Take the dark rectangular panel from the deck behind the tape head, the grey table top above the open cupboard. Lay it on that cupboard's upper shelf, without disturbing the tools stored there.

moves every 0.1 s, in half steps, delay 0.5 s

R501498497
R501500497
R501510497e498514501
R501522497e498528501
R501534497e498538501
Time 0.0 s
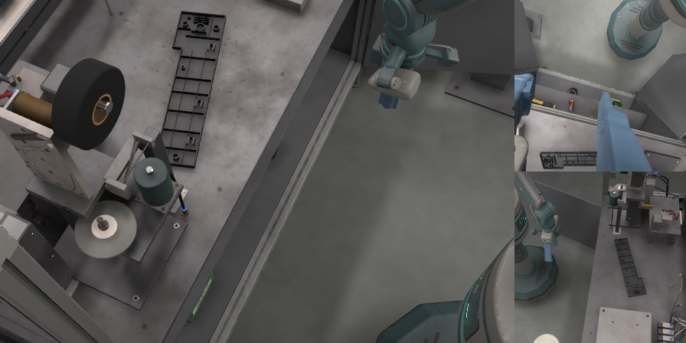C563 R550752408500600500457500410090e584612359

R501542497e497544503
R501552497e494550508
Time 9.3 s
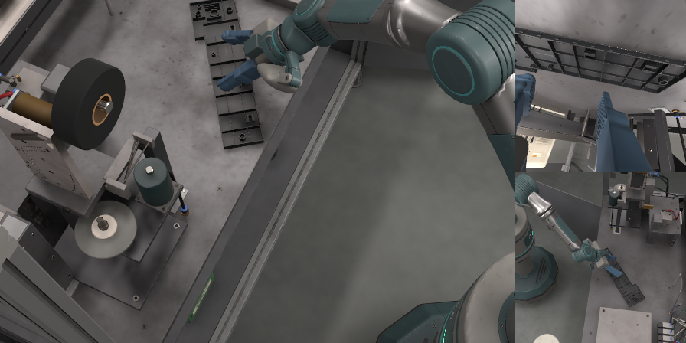C563 R475779437429570501497498400090e567676376

R494496494499536498500
R496496493499536498500
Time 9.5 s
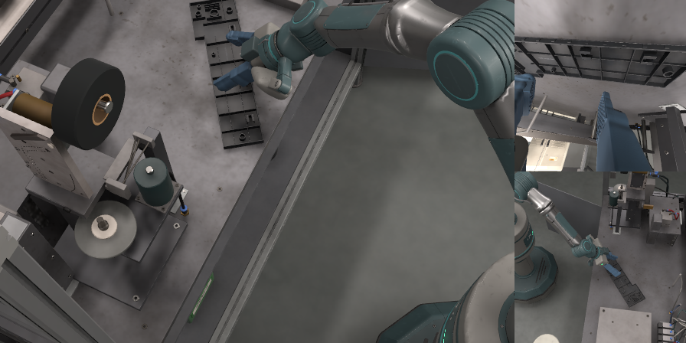C563 R474779437430571509484497401090e567673373

R496494495499538498500
R497494492500538500500
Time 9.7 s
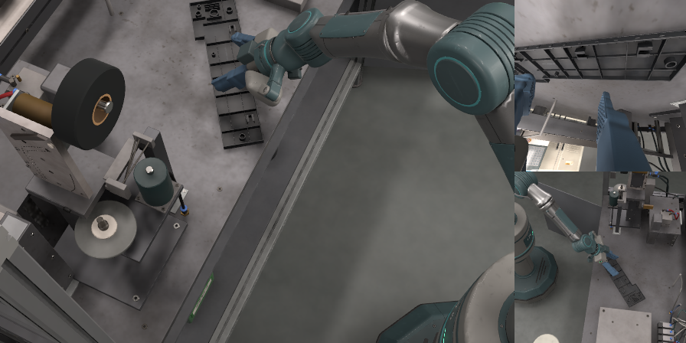C563 R473778436433572519470496405090e565671369

R497496491502538499500
R499498490503538501500
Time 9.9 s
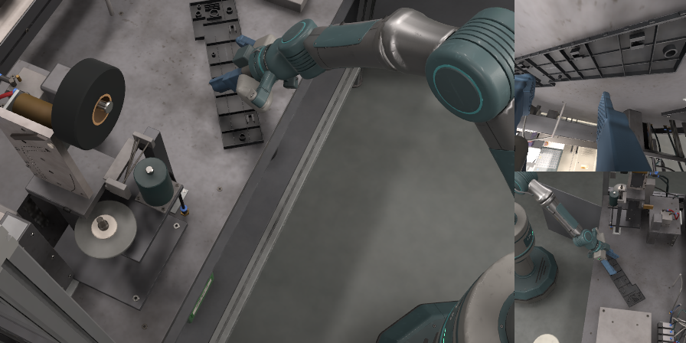C563 R472778436437572527457496410090e564670366

R499498490503536501500
R499498492503536503500
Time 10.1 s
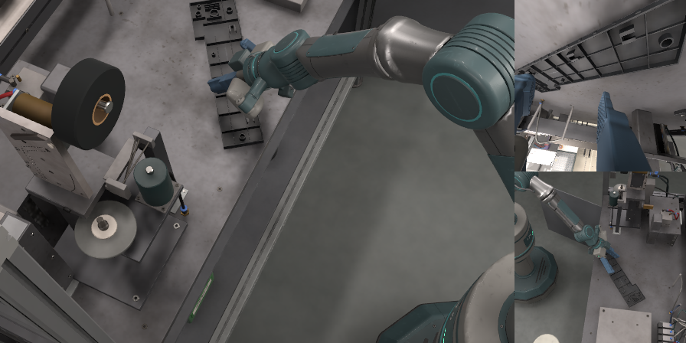C563 R472778436442573536444496417090e563669363

R499498490503538503500
R501498489506538504500
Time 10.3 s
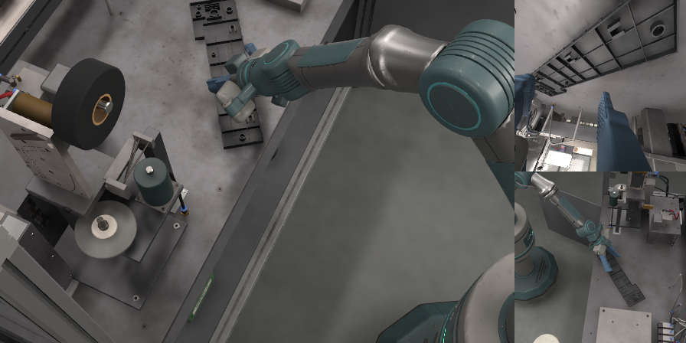C563 R471777435447573544433496426090e561668360

R503498489506536504500
R503498489504534505500
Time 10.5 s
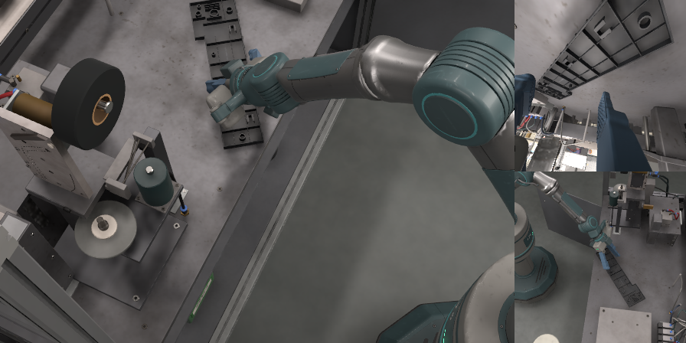C563 R471777434453572551423496436090e558668357

R503498491504532505500
R502498493505524503500
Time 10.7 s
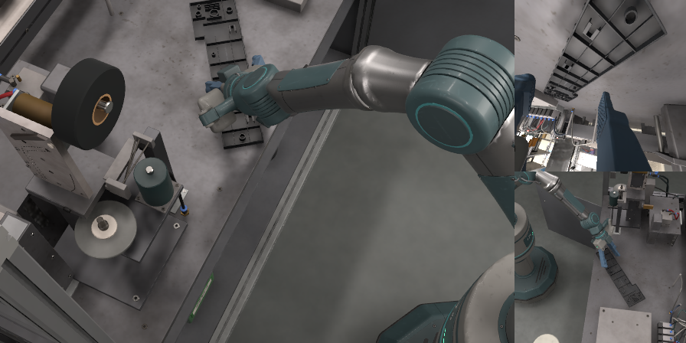C563 R471777433460571558415495448090e556669355

R503498495503516501500
R501498496501510502500
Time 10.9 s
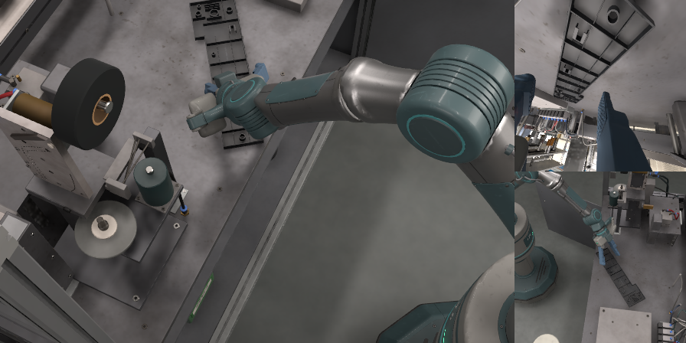C563 R471777432467569564409494460090e553670352

R501496497
R502498499502502499500
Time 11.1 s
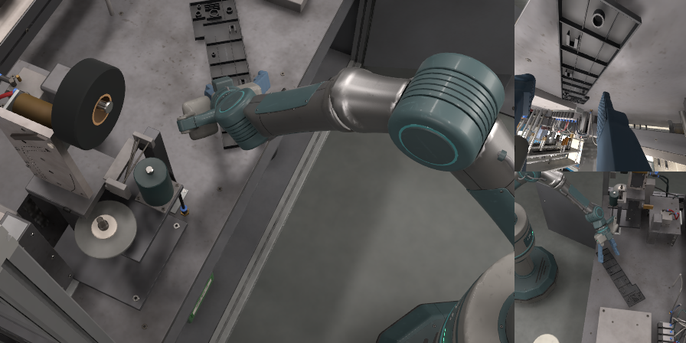C563 R471777431474568568405492471090e550671351

hold
hold
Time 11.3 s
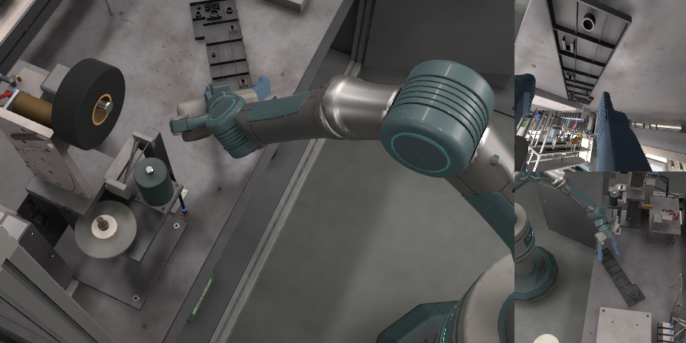C563 R471778431478567571403492477090e549672350

hold
hold
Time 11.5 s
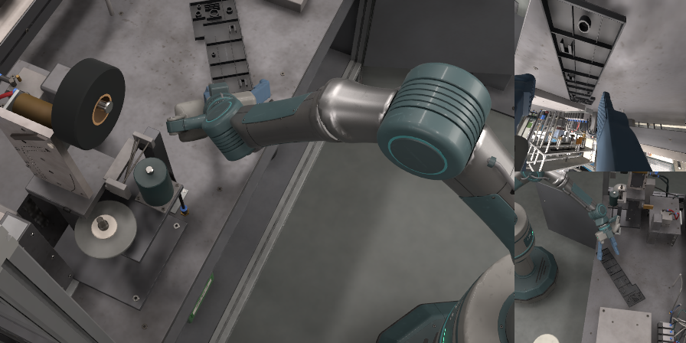C563 R471777430479567571402492479090e548673350

hold
R499502515
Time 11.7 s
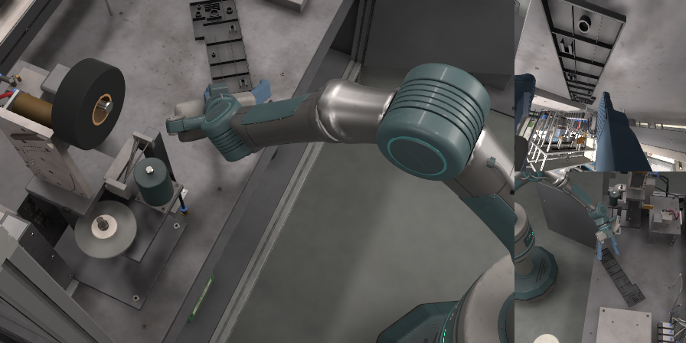C563 R471778431480567572402492480090e548673349

R494510532499502503500
R492524545
R492532545501502502500
R494536533
R497532518
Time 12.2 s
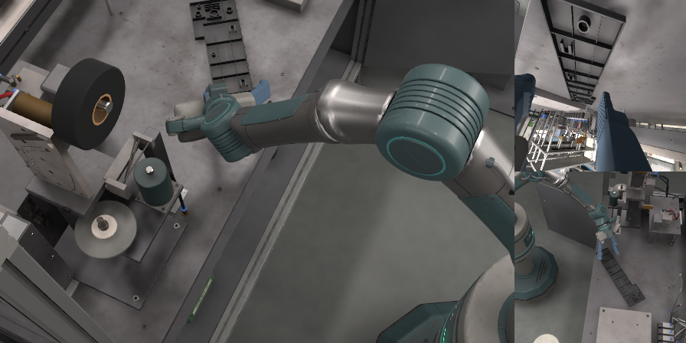C563 R471778431480567572402492480090e548674350

R499524504
R502518499
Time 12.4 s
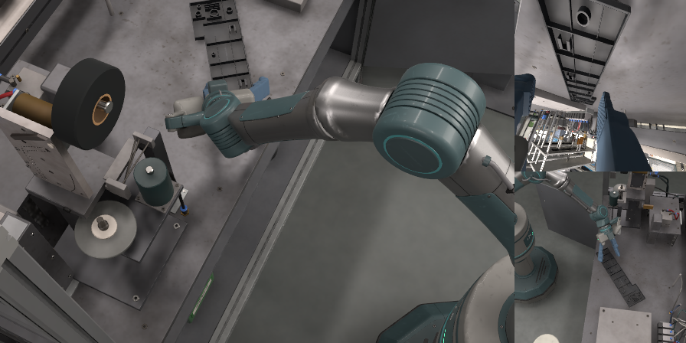C563 R470780435480567571402491481090e546677353

R501512497
R501508497
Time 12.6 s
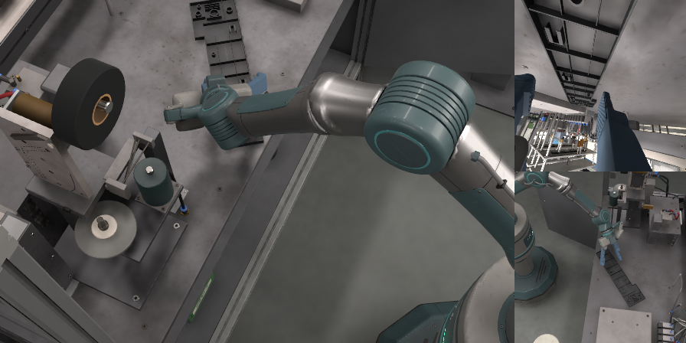C563 R469784440481567572402491482090e544681356

hold
hold
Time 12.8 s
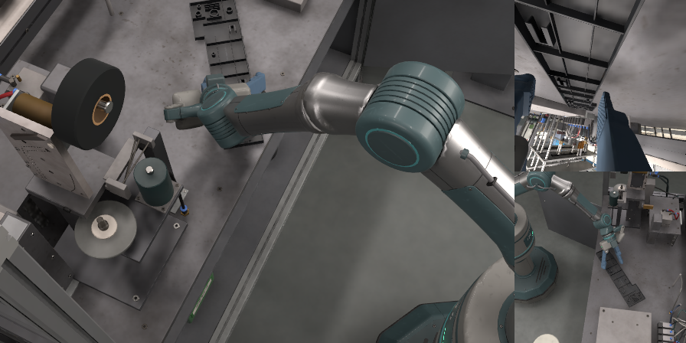C563 R468788442480567572402491482090e543683357

R501500497500500500460
R501500497500500500460
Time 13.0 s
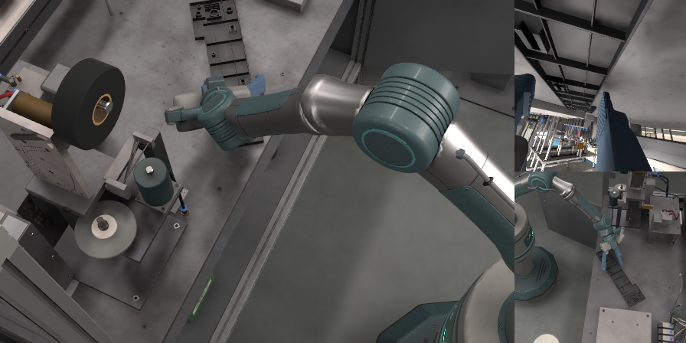C563 R469790442480567572402491482090e543684358

R501500497500500500460
hold
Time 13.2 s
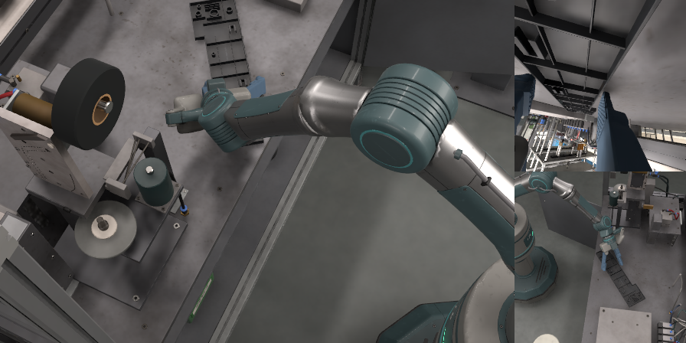C563 R468790442480566572402491481090e542684358

R501500497498500501460
R501500497499500503490
R501498497499500503490
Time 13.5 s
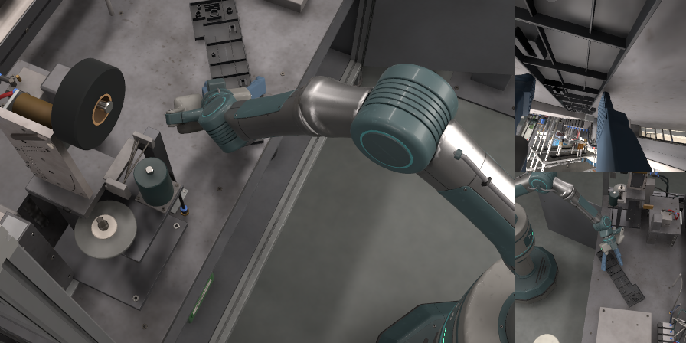C563 R468790442480566572402491482090e542684358

R501488497499500503490
R503474497
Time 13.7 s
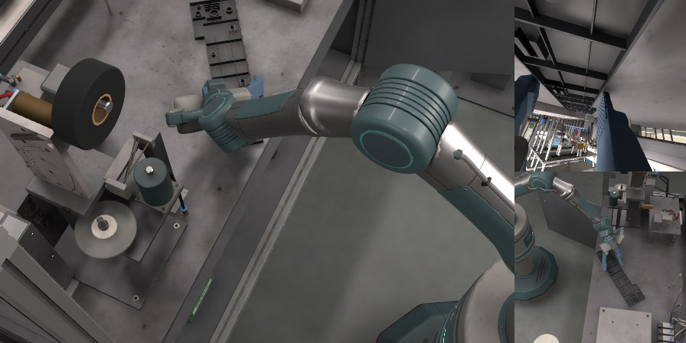C563 R469790442481566572402492482080e542685358

R508462497
R511462494
